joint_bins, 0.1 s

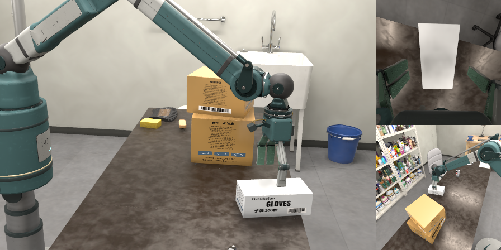R joints 14 58 125 0 90 -28, 1049 -263 125, 0 0 -100, 23 -97 0, 164. Torso joints 180. Camera 902 -1610 740, -10 94 -32, 99 11 2

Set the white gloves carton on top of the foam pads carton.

128 131 129 129 128 127 255 128
